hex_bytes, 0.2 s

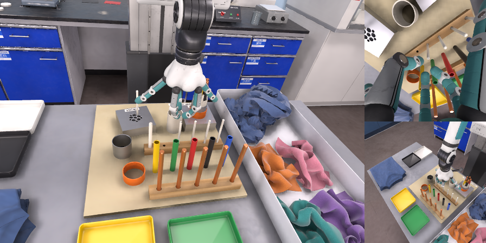R 37 381 512, -1 100 0, 21 0 -98, 20, tips 0 -18 147, 110 -36 132, 11 15 146, -10 14 147, -110 -36 132. Camera 548, 7 63 77, 99 -11 0

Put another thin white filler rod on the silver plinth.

8258328CA800800800DFF80080080080B7FF7F4800800800800800800800800800
